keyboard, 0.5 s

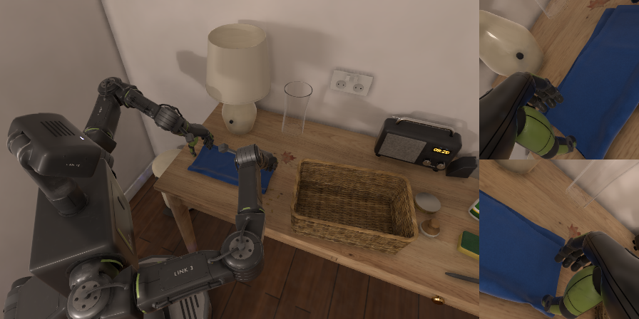R 51 799 670, 1 100 1, 47 -1 88, 52, tips 15 14 124, 21 80 125, 4 80 125, -13 81 122, -28 82 109. L -167 789 784, -3 100 -2, -77 -3 -64, 52, tips 15 -13 125, 21 -80 125, 4 -80 125, -13 -81 122, -28 -83 109. Camera 863, -2 73 68, 100 3 0

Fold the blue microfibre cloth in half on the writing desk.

R> a3 f6 s17 i1 q3 L> a14 f12 s26 i2 q19 l1 x1
